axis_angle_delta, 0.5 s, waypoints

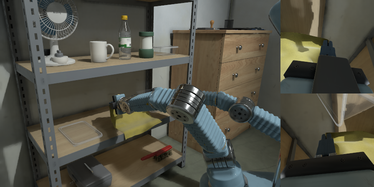R 476 541 563, 50 83 -23, -17 -17 -97, 2. L 319 699 567, 76 57 -30, 21 21 95, 2. Camera -692 465 942, 95 8 -29, 8 -100 0

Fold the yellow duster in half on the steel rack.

right position: -0.2 -0.2 3.0; rotation: 0.75 -0.66 0.00 1.5; gripper: 0.0
left position: 0.0 -0.2 4.5; rotation: 0.69 -0.72 -0.01 2.9; gripper: 0.0
